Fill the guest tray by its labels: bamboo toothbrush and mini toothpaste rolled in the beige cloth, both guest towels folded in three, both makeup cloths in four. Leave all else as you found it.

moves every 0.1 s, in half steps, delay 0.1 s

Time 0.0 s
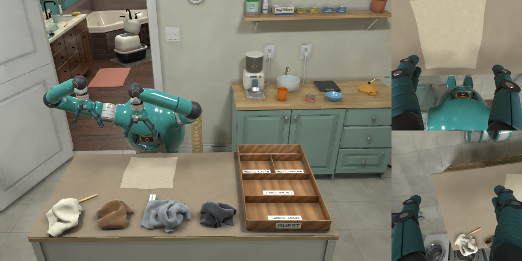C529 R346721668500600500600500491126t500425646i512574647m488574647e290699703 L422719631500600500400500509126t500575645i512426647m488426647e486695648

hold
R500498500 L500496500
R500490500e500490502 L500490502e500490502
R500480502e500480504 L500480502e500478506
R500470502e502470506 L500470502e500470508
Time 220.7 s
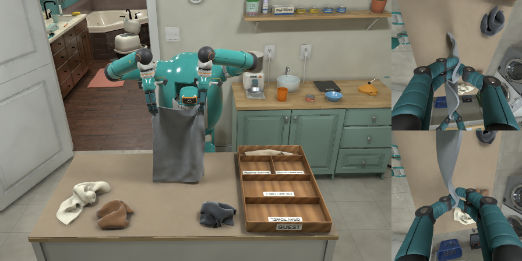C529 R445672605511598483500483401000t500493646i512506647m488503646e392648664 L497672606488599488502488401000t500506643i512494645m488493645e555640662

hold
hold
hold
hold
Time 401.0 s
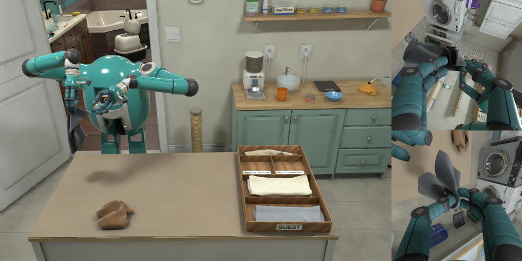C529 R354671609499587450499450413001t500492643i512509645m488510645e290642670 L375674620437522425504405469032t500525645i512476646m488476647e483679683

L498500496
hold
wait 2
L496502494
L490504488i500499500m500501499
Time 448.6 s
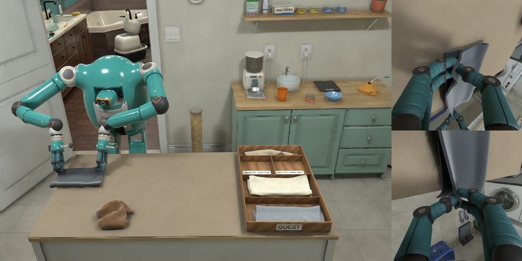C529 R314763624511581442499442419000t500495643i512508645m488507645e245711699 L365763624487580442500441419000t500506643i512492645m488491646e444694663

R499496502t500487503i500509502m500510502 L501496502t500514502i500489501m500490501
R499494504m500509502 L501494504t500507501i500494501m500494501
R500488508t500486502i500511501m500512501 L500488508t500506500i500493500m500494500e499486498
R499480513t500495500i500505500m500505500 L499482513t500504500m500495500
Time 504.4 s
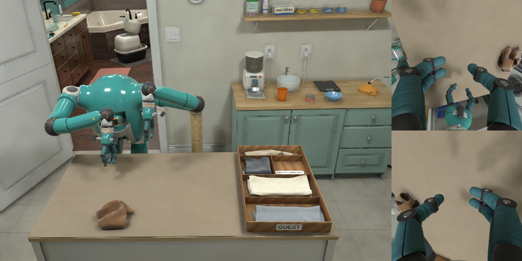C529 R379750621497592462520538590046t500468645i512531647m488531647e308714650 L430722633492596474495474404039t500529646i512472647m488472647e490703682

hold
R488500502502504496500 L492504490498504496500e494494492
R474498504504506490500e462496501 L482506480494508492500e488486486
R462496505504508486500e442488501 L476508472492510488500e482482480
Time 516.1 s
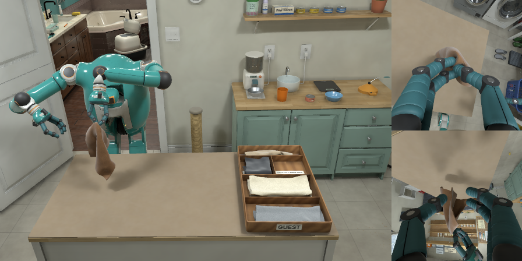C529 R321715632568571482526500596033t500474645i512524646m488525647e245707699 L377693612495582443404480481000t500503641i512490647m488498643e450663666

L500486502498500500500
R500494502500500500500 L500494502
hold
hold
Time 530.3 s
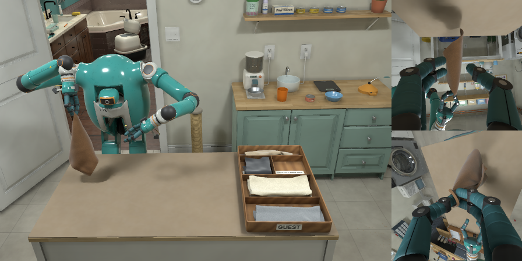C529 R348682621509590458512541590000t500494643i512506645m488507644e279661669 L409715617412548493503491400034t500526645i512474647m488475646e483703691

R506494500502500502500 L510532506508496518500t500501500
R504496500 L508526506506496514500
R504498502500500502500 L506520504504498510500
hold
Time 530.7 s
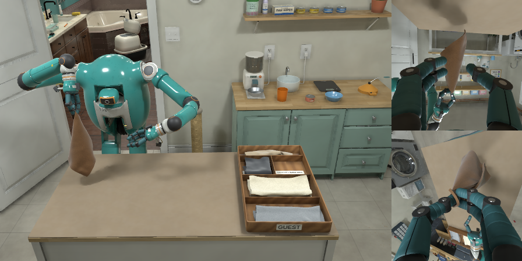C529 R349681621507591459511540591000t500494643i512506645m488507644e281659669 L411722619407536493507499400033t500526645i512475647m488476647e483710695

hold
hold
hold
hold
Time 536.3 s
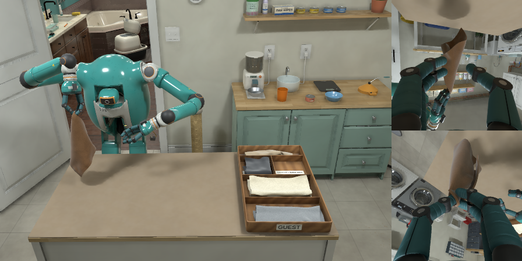C529 R350681620505593463577520560000t500494643i512506644m488507645e284655668 L403719624410536475527500404033t500526645i512475647m488476647e491709704

R502498496504532486500 L486492508500490498500
R502500498506532486500 L486496508502492500500
R502500498506532488500 L488494508500492500500
R502500498504532488500 L488494508500492500500
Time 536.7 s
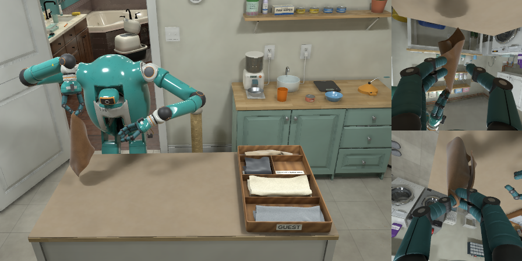C529 R350680619505594465590511543000t500494643i512506644m488507645e284654669 L400718625412537469533500406033t500526645i512475647m488476647e492707705

R502500498504530488500 L488494506500492500500
R500500496504528490500 L488496506500492498500
R500500496502530490500 L488496506500494498500i500501500
R502500498502532490500 L488496506500494500500
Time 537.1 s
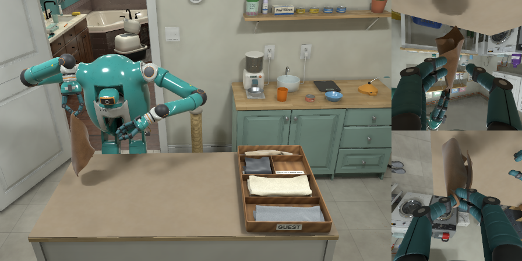C529 R351681618505594467598501518000t500494643i512506644m488507645e286654668 L397717627415538463540499408033t500526645i512475647m488476647e494703706

R502500498504534490500 L488496506502492500500
R502500496504534490500 L488496506502492498500
R502498498504534490500 L488496506500492498500
R502500498504536488500e504494500 L486496506500492500500
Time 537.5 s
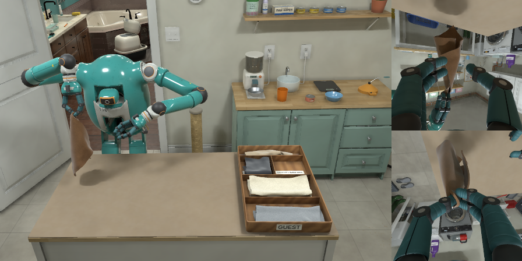C529 R351681618504595468599493492000t500494643i512506644m488507645e287654668 L395716628418539459545500411033t500526645i512475646m488476647e495699705

R502500496504536488500 L486496506500492500500
R502500496504536490500 L486496506500492498500
R502498498504534490500 L486496506500492498500
R502498498502534488500 L488496506502492500500
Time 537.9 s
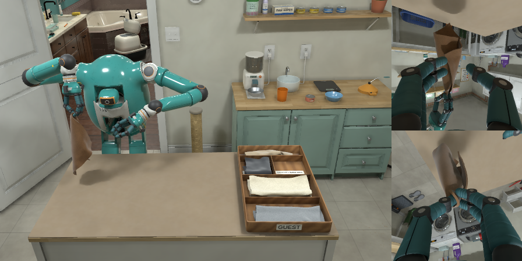C529 R352681617504595470593485465000t500494643i512506644m488507645e289654667 L392715629421539454550500414033t500526645i512476646m488476647e495697704

R502500498502534488500 L488496506502492500500e498496496
R502500498504532490500 L488496504500494500500e496498494
R502500498504530492500 L488496504500494500500
R502502496504528492500i500487494 L488500504500494498500
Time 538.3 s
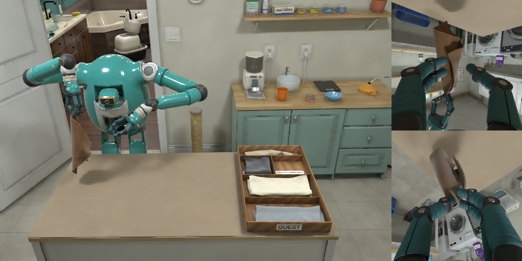C529 R352680617504596471581480445000t500495643i512505644m488507645e289654667 L389714630423540450554500416033t500526645i512476646m488476647e495696703

R502500496502526492500 L490496504500494498500
R502500498502524492500 L492496504500494500500
R500500498502522492500 L492498504500496500500
R500500498502520494500 L494500502500496500500
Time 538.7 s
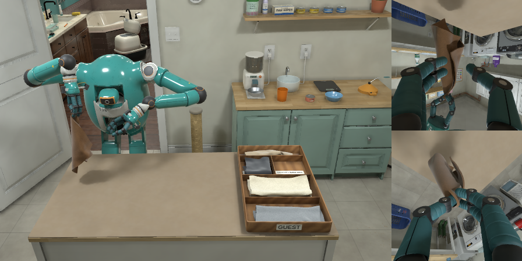C529 R352680616505596472565476428000t500495643i512505644m488507645e290654667 L387714631426540446559500419033t500526645i512476646m488476647e493700702

R500500498502516496500 L494498502500496500500
R500500500502512496500
L498500502
R500500500
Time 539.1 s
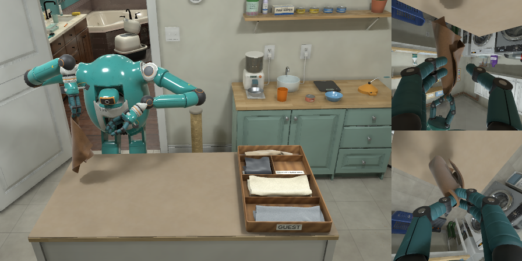C529 R352680616505596473556475421000t500495643i512505644m488507645e291654667 L386713632427540445560500420033t500526645i512476646m488476647e492702702

L500500500
hold
hold
hold
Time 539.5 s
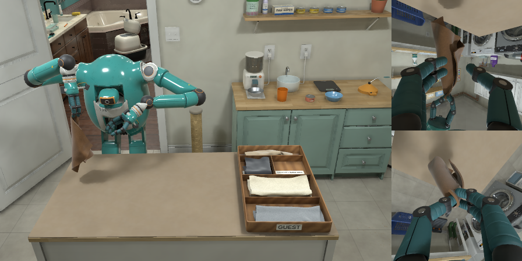C529 R352680616505596473556475421000t500495643i512505644m488507645e291654667 L386713632427540445560500420033t500526645i512476646m488476647e492702702

hold
hold
hold
hold
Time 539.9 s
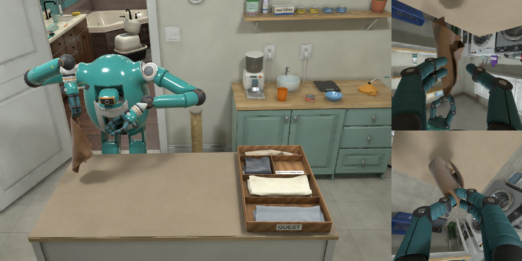C529 R352680616505596473556475421000t500495643i512505644m488507645e291654667 L386713632427540445560500420033t500526645i512476646m488476647e492702702

hold
hold
hold
hold
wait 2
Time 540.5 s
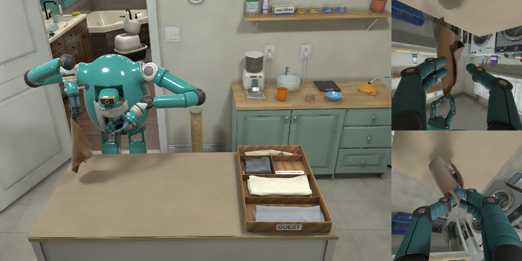C529 R352680616505596473556475421000t500495643i512505644m488507645e291654667 L386713632427540445560500420033t500526645i512476646m488476647e492702702

hold
hold
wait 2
L488502496502494498500t500499500i500501500m500501500
L476502490502486498500t500495499i500504499m500504499
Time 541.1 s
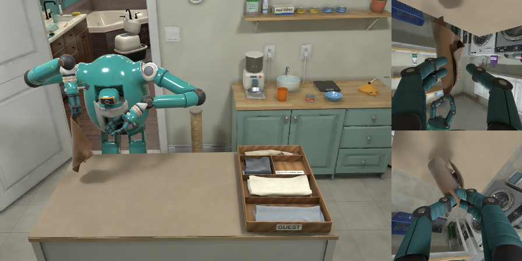C529 R352680616505596473556475421000t500495643i512505644m488507645e291654667 L385714631428541444562500421033t500525645i512476646m488476647e491703701

L468500484502482498500t500499500i500501500m500501500e457536463
L464500480504480496500t500495499i500504499m500504499e447534455
L460500481504478496500t500500501i500500501m500500501e439534453
L460502481502480498500t500497499i500503499m500503499e437530455
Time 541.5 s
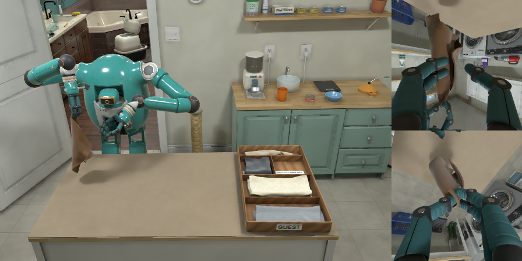C529 R352680616505596473556475421000t500495643i512505644m488507645e291654667 L377714627438544435572500431026t500522645i512479646m488479646e480711691

L464504478502484498500t500500501i500500501m500501500e445522461
R500500500 L468506476502490498500t500501500m500499500
L470506474t500502501m500499501
L474514474
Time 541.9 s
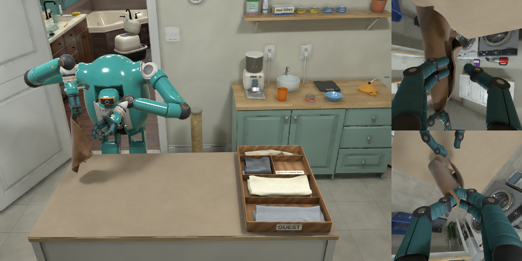C529 R352680616505596473556475421000t500495643i512505644m488507645e291654667 L371715623444545431578500437026t500522645i512479647m488479646e471714685

L476518472
L476520472
L480518478
L486514484
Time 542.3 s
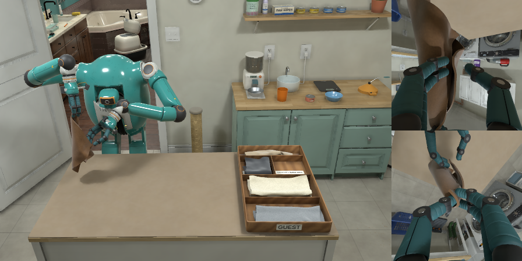C529 R352680616505596473556475421000t500495643i512505644m488507645e291654667 L365719616444545431578500437027t500523646i512478647m488478647e464717682

L494508490
hold
hold
hold
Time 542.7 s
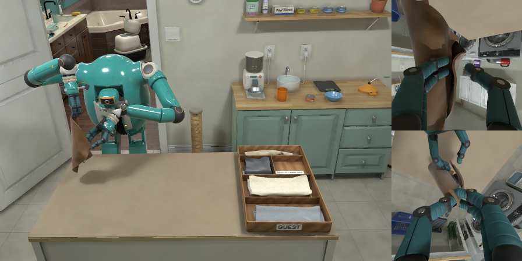C529 R352680616505596473556475421000t500495643i512505644m488507645e291654667 L364720615444545431578500437027t500523646i512478647m488478647e463718682

hold
hold
hold
hold
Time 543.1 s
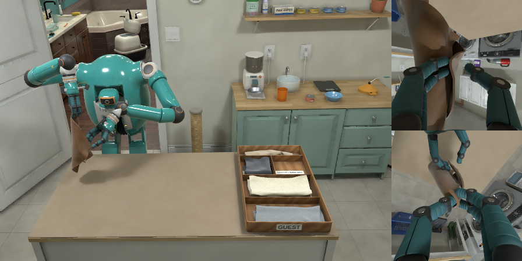C529 R352680616505596473556475421000t500495643i512505644m488507645e291654667 L364720615444545431578500437027t500523646i512478647m488478647e463718682

hold
hold
hold
hold
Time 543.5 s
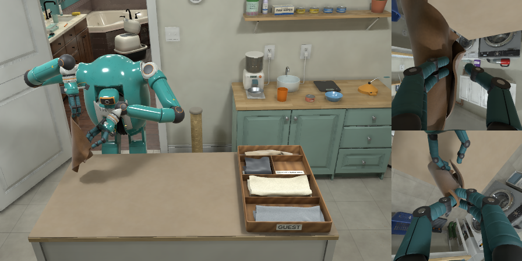C529 R352680616505596473556475421000t500495643i512505644m488507645e291654667 L364720615444545431578500437027t500523646i512478647m488478647e463718682

hold
hold
hold
hold
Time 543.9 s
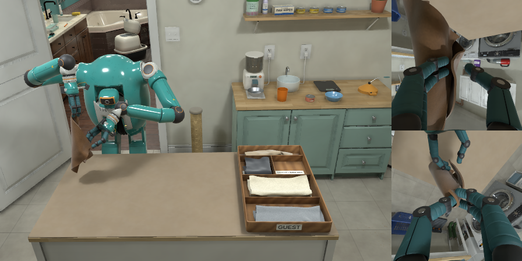C529 R352680616505596473556475421000t500495643i512505644m488507645e291654667 L364720615444545431578500437027t500523646i512478647m488478647e463718682

hold
hold
hold
hold
hold
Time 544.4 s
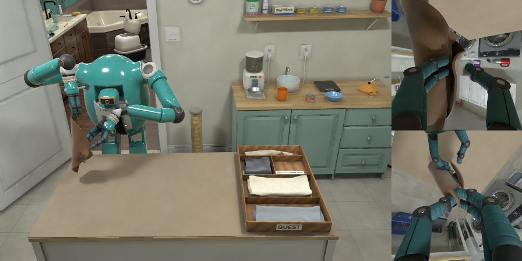C529 R352680616505596473556475421000t500495643i512505644m488507645e291654667 L364720615444545431578500437027t500523646i512478647m488478647e463718682

hold
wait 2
Lt500499500i500501500m500501500
Lt500495499i500505499m500504499
Lt500499500i500501500m500501500
